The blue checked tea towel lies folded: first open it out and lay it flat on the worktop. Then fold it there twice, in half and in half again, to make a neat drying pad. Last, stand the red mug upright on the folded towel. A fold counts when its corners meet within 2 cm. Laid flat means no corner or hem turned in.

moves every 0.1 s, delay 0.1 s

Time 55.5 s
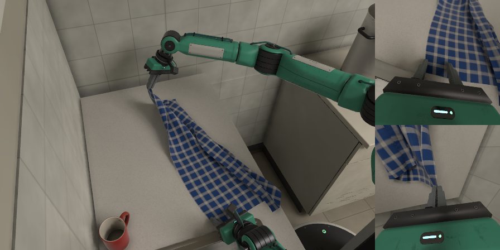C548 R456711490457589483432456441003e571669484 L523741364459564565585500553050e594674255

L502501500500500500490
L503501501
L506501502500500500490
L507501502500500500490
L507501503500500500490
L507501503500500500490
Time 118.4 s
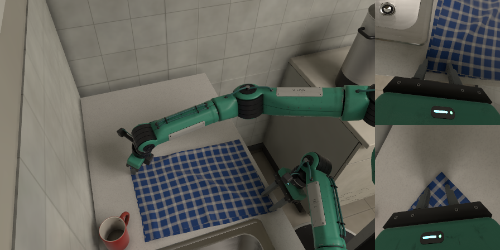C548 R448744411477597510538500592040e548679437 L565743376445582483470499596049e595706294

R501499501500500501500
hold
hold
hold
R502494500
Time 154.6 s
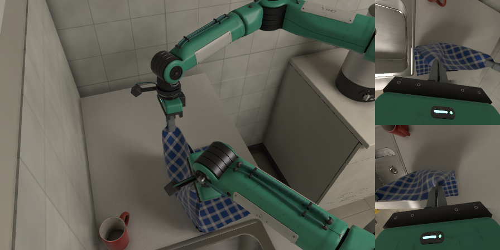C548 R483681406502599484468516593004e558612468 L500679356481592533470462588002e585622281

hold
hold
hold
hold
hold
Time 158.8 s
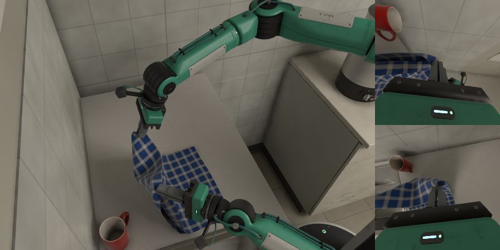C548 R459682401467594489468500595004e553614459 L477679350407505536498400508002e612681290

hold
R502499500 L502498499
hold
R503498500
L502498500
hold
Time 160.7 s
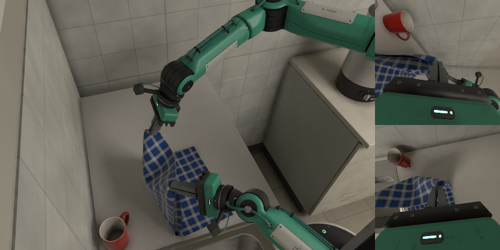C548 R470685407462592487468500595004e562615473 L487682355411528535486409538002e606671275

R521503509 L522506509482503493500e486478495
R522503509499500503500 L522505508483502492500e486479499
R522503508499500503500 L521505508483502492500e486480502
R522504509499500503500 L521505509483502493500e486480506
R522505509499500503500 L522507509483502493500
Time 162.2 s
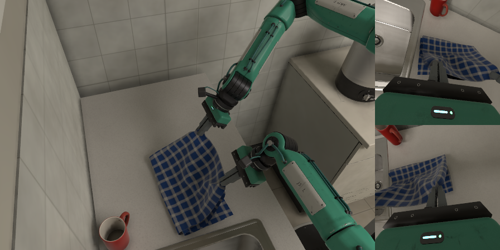C548 R508706423448584482468500595004e589619499 L525706373439579491468485593002e594656294

R520513506 L519513506490500494500
R512507503500499501500 L511507502494500497500
hold
hold
hold
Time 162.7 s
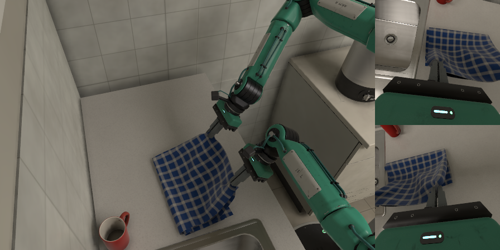C548 R515711426446582481467500594004e592619501 L531711376445582482468500595002e594656299

hold
hold
R501500500 L502500500
R501505499e499507499 L501505500e500504503
R502513499e499515499 L501513499e500512503
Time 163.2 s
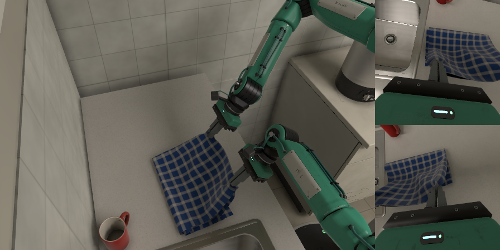C548 R514712426446582481467500594004e592620501 L531712376445582482468499595002e594657299

R502521499e498521499 L501521499e500520503
R501525499e497524498 L502526499e501525503
R501523499e497523498 L502524500e501524503
R501520500e498522499 L501521499e500521502
R501518499e499521499 L501519499e500520502
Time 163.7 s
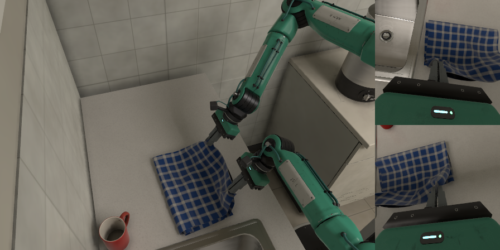C548 R514724426446582481467500594004e591631500 L531724376445582482468500595002e594668300

R502519499e499521499 L502519499e500520502
R502518499e499520499 L502518500e500520502
R501516500e500520500 L501516500e499519502
R501510500e501517501 L501510499e498514501
Re500508500
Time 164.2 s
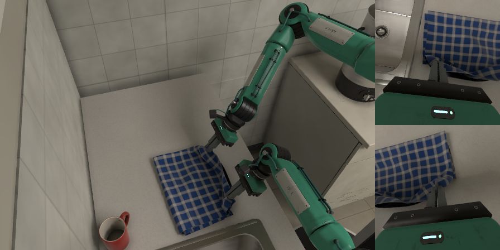C548 R514733426446582481467500594004e591640500 L531733376445582482468499595002e594677300

R502499499
hold
hold
hold
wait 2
R508499502500501501500 L509499501
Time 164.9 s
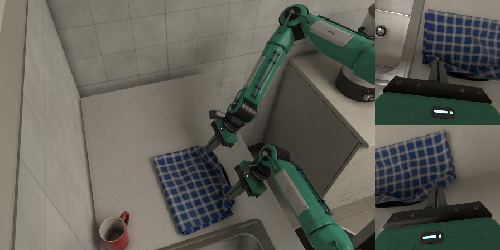C548 R514734426446582481467500594004e592642501 L531733376445582482468500595002e594678299

R515501505 L517501504
R518505509 L520505506
R516508509 L518510508500499499500
R510512509 L511514509
R504513508 L503514509
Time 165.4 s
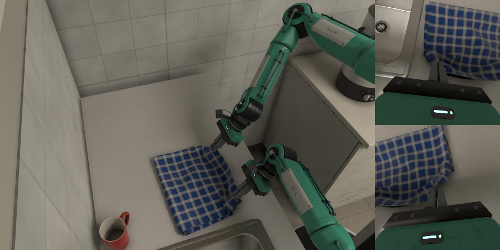C548 R521736430445582482468500595004e596641503 L539737379446582481467500595002e596682302

R500511506 L500512507
R500508504 L500509504
L502504502
R502500500
hold
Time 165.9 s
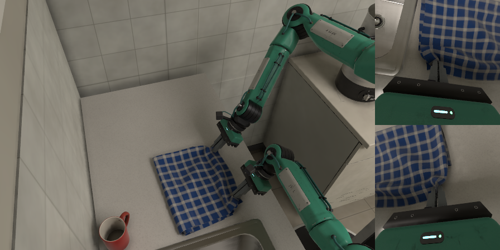C548 R521741432445582481468500595004e596642503 L538742382446582481467500594002e597684305

L501499499
hold
L501501499
L501503499500500500510
L502503497500500500509
L503501494500500500516
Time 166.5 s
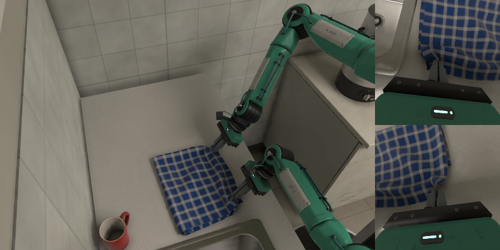C548 R521741432445582482468500595004e596642503 L538743382446582481467500594012e597684305

L504500493e498498495
L503500492500500500514
L503500492
L503500492500500500511
L503499493
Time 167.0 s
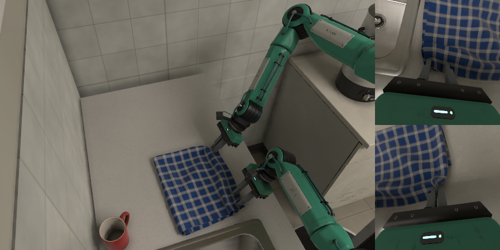C548 R521741432445582482468500595004e596642503 L540743378446582482467500595043e597684301

L503499493500500500512
L503500493
L503500493
hold
hold
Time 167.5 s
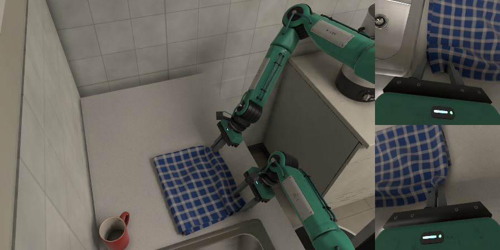C548 R521741432445582481468500595004e596642503 L540743375446582482467500595057e597685297

hold
hold
L502500499502500501500
L502501499504500502490
L501501501
L500500503501500500482
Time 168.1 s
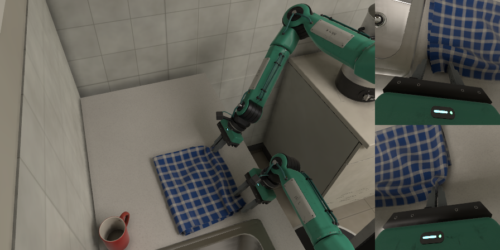C548 R521741432445582481468500595004e596642503 L541743375444582485467496594047e598685296

L499500504
L499500504500500500490
L499500505
L499500505500500500490
L499500505
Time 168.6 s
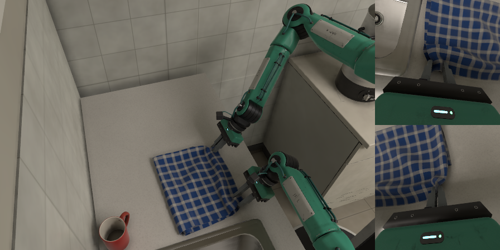C548 R521741432445582481468500595004e596642503 L539743378444582485467495594017e598686299

R501499500 L500500505499500500491
L500500505
L500500505500500500495
L499500505
L499500505
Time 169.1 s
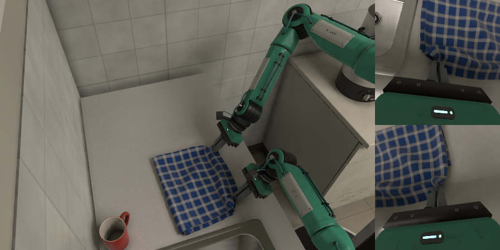C548 R521741433445582482468500595004e596642503 L539743381444582484467496594006e598685301

hold
hold
hold
hold
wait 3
R501489498 L501488499499500499500e495491502
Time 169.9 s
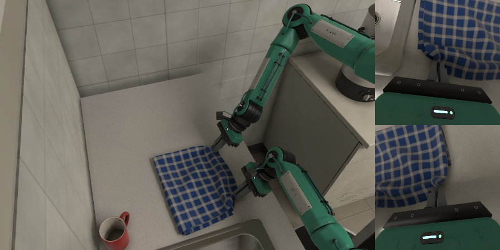C548 R521741432445582482468500595004e596642503 L538743382444582485468496594006e598685303

R500477497 L500475498498500498500e492485501
R499464496501500497500 L499460497499500496500e490481498
R499456495501500494500 L499453495501500493500e489480495
R498451495501500491500 L498449494503500490500e489478494
R499451495501500489500 L498449494504501488500e490478495
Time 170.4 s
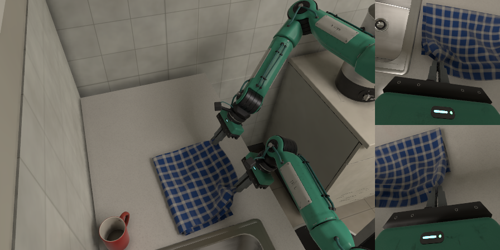C548 R520723431452586482468502595004e600638505 L537723380452587486468498595006e593676300

R499450495501500488500 L498449495505501487500e491479497
R500450495501500487500 L499450495506501486500e492480498
R500449495502499486500 L499450495506501486500e490473498
R501448496502499485500 L500449495507501485500e486457494
R504448497502500485500 L502449495507500485500e486447491
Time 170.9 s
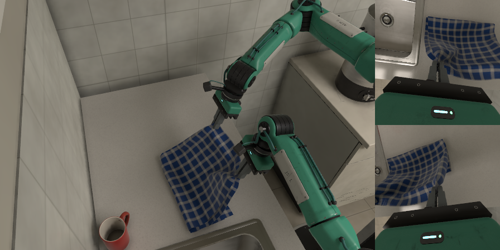C548 R520697428474595483468508594004e597635504 L536697378475597497469495595006e587662297

R507448498501500486500 L505448497507501485500e489448494
R510447499501499486500 L509448499506501486500e493452497
R514447501501499485500 L513448500506502486500e495451498
R516448502502499485500 L515448501507502486500
R517449503502499486500e489494494 L515449501507502486500e500455500
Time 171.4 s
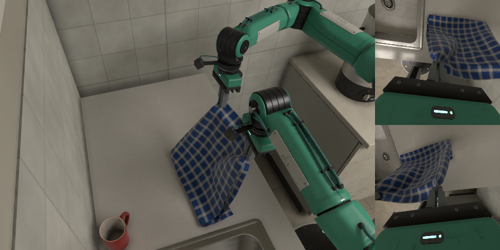C548 R525670428500599484469515594004e591630500 L540670378500599510470490595006e584637293

R517448503501499486500e485490490 L516449502507502486500e501453502
R517449502501498486500e485486489 L515449501506502486500e504453503
R515456502501498487500 L515456502506502488500e504464505
R513464501501499490500 L512465501504501490500e504474507
R512468501501500491500e491487492 L511469501504501491500e503481507
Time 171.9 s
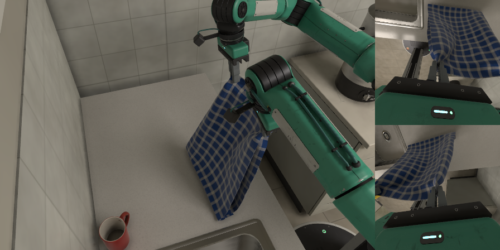C548 R533647430522596486470521593004e585625496 L547646379523595521471486595006e585616293

R511471501501499492500e496477494 L510472500504501492500e503482507
R510474501501499493500e502467495 L509473500503501493500e504484507
R510475501501500494500e505463495 L509475500503501494500e503487508
R510475502500500494500e507463494 L509476501503501494500e503487508
R510475502500499493500e508461492 L509476501503501494500e504486508
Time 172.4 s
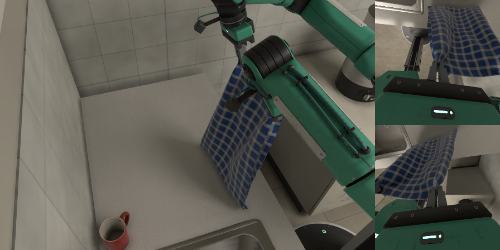C548 R537634431535593487471524593004e587609494 L551633380535590526471484594006e587608295

R510473502501499493500e510456489 L509474501503501493500e503489510
R510473502501500493500e511455487 L509474500503501493500
R507482501e507471491 L506483499502501496500
L504494499
hold
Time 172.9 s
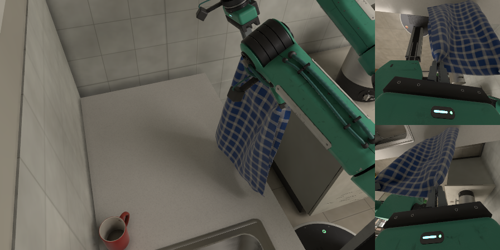C548 R540624432543590488473525593004e592593490 L554624380543586529471483594006e588604298

hold
hold
hold
R504498497 L503499498
L503499498
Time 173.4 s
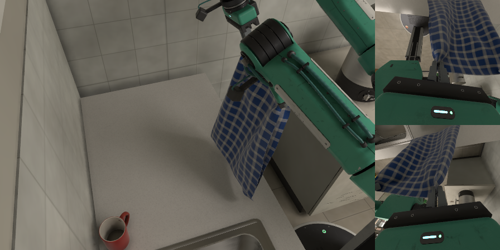C548 R540624432543589488473525593004e592593490 L553624381543586528471483594006e588604298

hold
hold
hold
hold
R502499499
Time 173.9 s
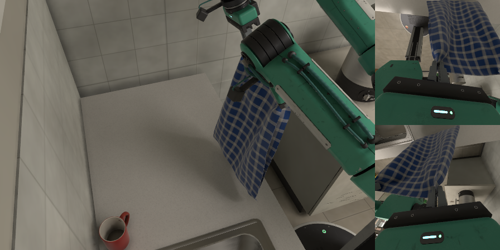C548 R540624431543590488473525593004e592593490 L553624381543586528471483594006e588604297

hold
hold
hold
hold
hold
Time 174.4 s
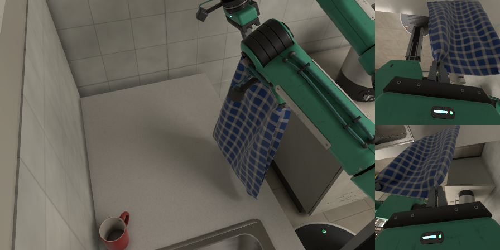C548 R540624431543590488473525593004e592593490 L554624381543586528471483594006e588604297

hold
hold
hold
hold
hold
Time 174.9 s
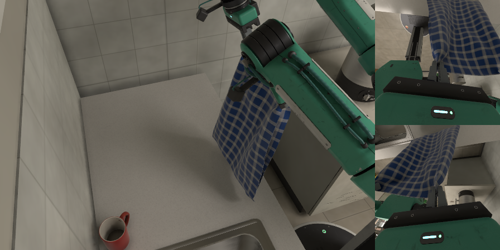C548 R540624431543590488473525593004e592593490 L554624381543586528471483594006e588604297

hold
hold
hold
hold
hold
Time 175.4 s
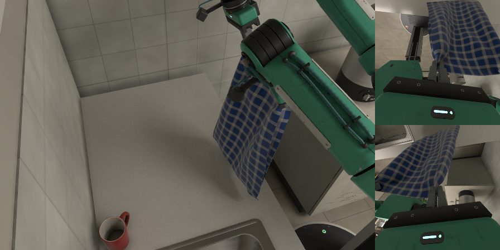C548 R540624431543590488473525593004e592593490 L554624381543586528471483594006e588604298

hold
hold
hold
hold
hold
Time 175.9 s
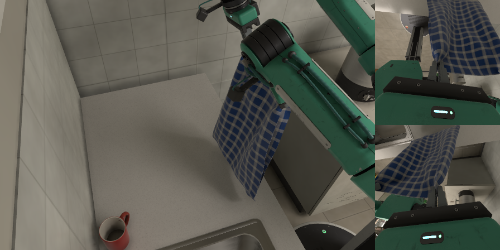C548 R540624431543590488473525593004e592593490 L554624381543586528471483594006e588604298

hold
hold
hold
hold
hold
hold
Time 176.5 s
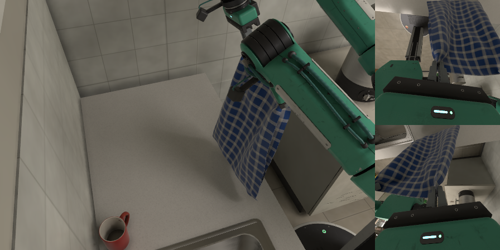C548 R540624431543590488473525593004e592593490 L554624381543586528471483594006e588604297

L503500499502498497500
R503499498 L504500498503496493500
R503499497500499500500 L505500498504494489500
R503499497 L506501498504493487500
R504500498499499500500 L506501499505492486500
R504500498499499500500 L507501499505492486500
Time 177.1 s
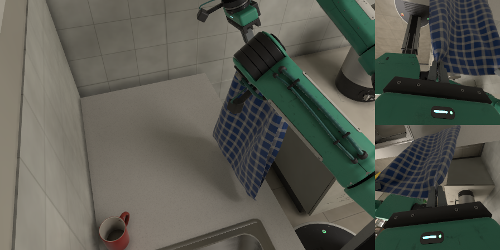C548 R541624431543590489472525593004e591593490 L555624380552578536462483591006e587609295

R504499498 L507501500505492486500
R504499498500499500500e496503499 L507501499505492486500
R504499497 L506501499505491485500
R503500497500499500500 L506501499505491485500e498519488
R503499497 L505500499505493488500
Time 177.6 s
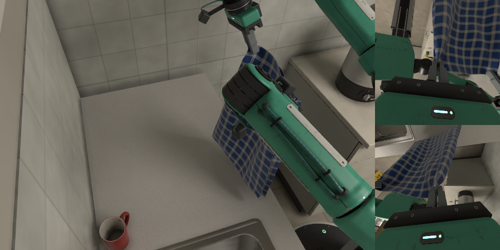C548 R542625430543589489470526592004e591594491 L557625380564556553443488582005e585621287

R503499498500499501500 L505500498504495491500
hold
R503499500
L502498500
hold
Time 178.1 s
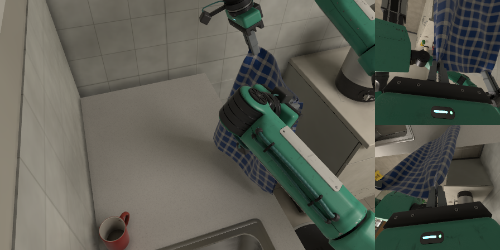C548 R542625430543590489469526592004e591594491 L558626380566547559438491578005e585625284

hold
hold
hold
hold
hold
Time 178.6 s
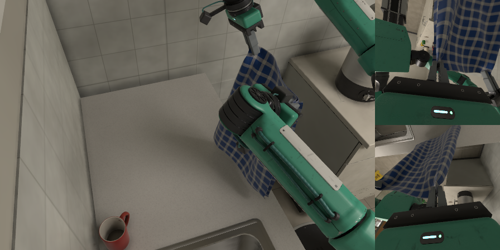C548 R542625430543590489469526592004e591594491 L558626380566547558438491578005e585625284

hold
hold
hold
hold
hold
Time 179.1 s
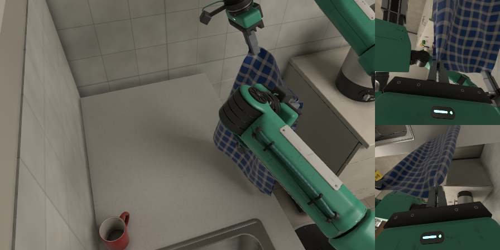C548 R542625430543590489469526592004e591595491 L558626380566547558438491578005e585625284

hold
hold
hold
hold
hold
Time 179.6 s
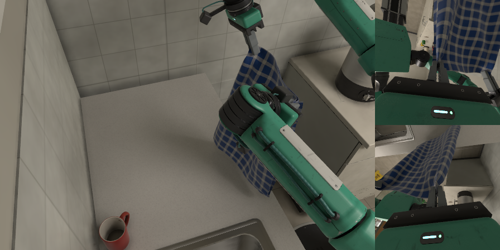C548 R542625430543590489469526592004e591595491 L558626380566547558438491578005e585625284

hold
hold
hold
hold
hold
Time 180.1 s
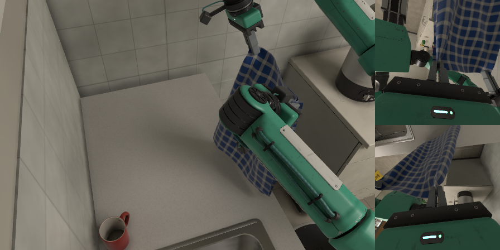C548 R542625430543590489469526592004e591595491 L558626380566547558438491578005e585625284

hold
R505504499e497508502 L500507499
R508510499e497517506 L498515498500499500500
R509517500499500501500e498523509 L493523497
R507521499499500502500e499523509 L489527495499498501500
R498522496499501503500 L483527493498497502500
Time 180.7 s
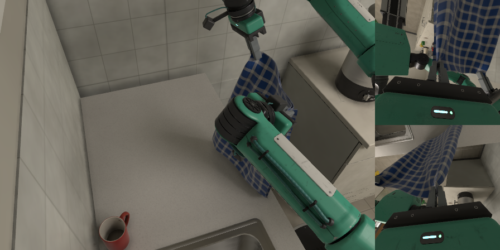C548 R545630430542590489469526592004e591600493 L555633379566547559437491577005e585628284

R487519493499501504500 L478523491498495503500
R476515491500501506500 L473518489497494504500
R470513489500502507500 L471514489496493505500
R466514489499502508500 L470513490495493507500
R465515491499502510500e487495488 L471514491494494509500
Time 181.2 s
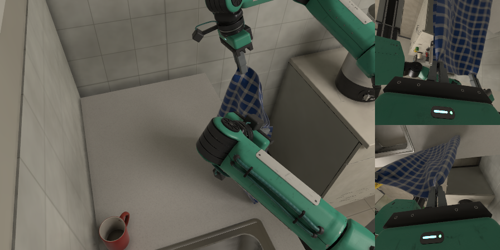C548 R532641425532594487469523592004e586603491 L540645374555555562429491570005e584630287

R468516493499502512500e490495490 L475515492492497513500
R472517493499502512500e491505495 L479516494490499516500
R475517494499502512500e491512498 L482516495489500517500
R476517495499502512500 L482516495490500517500
R476517494499502513500 L482517495490500517500
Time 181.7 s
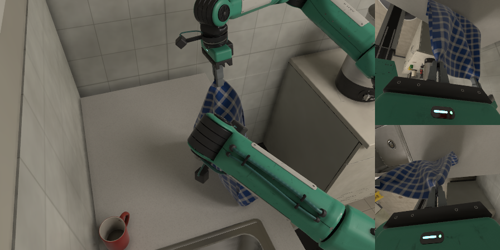C548 R516651422512598485469518593004e582605489 L527654372536577552431485571005e584624291

R476518494499502512500e493513499 L483517495490500517500e501489508
R476517494499501512500 L484516495490501517500e501489507
R477517495499501512500 L484515495490501517500e501491506
R479516494499501513500 L486516496491502517500e501494503
R481516494499501513500 L487516496491502517500
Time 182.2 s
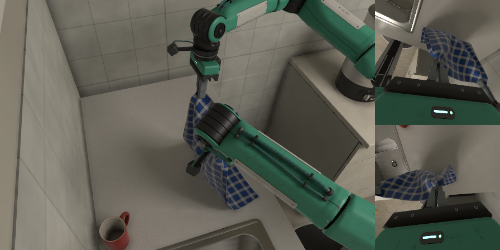C548 R503661420491598483468513594004e580610488 L518663370511592536438478575005e585619292

R482516494499501513500 L488515496492502518500
R482516495499501513500 L488515496492502518500
R482516495499501513500 L488515496492503517500
R482515495499500513500 L488516497491503517500
R482516495499500513500 L488516497491502518500
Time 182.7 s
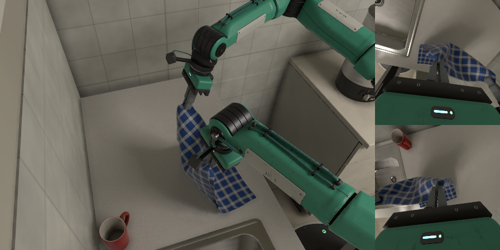C548 R494669417471594482467508594004e579613489 L511671368486596523447473581005e586617290

R482516495499501513500 L489516496492502518500e501493502
R482517494499501513500 L488515496492503517500
R483516494499501513500e494513498 L489514496492503517500
R485513495500501511500 L491513497493502514500
R489509497500500509500 L493509498495502511500
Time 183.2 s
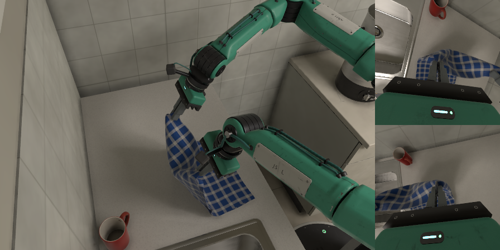C548 R483679415449584482468501595004e577618489 L504681367456589508460472587005e586613291

R495504497 L497504499497501506500
hold
R502498499
hold
hold
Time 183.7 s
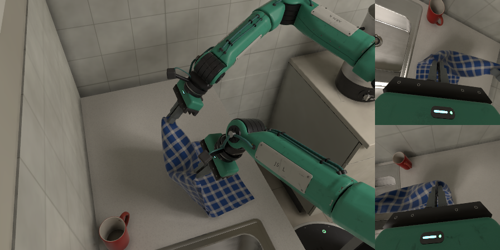C548 R481680415446582481468500595004e577619488 L503682367452587506462473588005e586613292

hold
R501499500 L501499499
hold
R502498500
R502498500
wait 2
